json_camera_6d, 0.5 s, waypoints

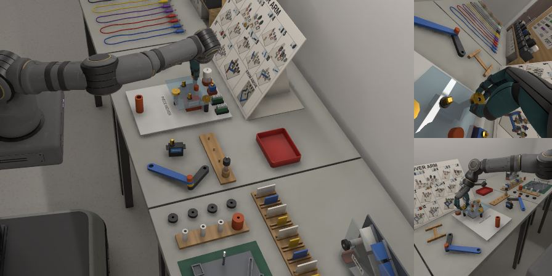R -36 -197 1705, -3 71 70, -13 -70 70, 18, tips 13 24 104, 19 55 105, 3 53 105. Camera 1134, 4 -71 -71
{"arm": {"position": [-0.036, -0.197, 1.705], "rotation": [-0.991, 0.068, -0.117, -0.130, -0.701, 0.701], "gripper": 0.018, "thumb": [0.013, 0.024, 0.104], "index": [0.019, 0.055, 0.105], "middle": [0.003, 0.053, 0.105]}}

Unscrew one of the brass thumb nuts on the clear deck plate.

{"arm": {"position": [-0.037, -0.196, 1.706], "rotation": [-0.955, 0.182, -0.233, -0.293, -0.684, 0.669], "gripper": 0.003, "thumb": [0.015, 0.035, 0.101], "index": [0.017, 0.046, 0.103], "middle": [0.004, 0.049, 0.104]}}
